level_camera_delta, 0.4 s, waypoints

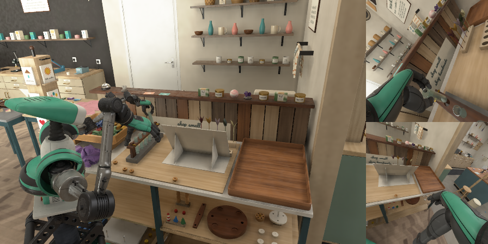R -187 449 878, -12 97 23, 90 1 44, 96, tips 15 -12 123, 21 106 124, 4 106 125, -13 107 122, -28 104 102. L -284 671 1733, 11 96 26, -82 23 -52, 18, tips 15 -31 124, 24 -64 125, 6 -63 125, -10 -43 56, -22 -42 51. Base. Camera 924, -2 40 92, 100 5 0

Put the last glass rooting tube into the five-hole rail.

R500500500t500500500i500500500m500500500r500500500 L497510499501499503485t501487497i498508497m501506498r500501500l500500500 B500500500
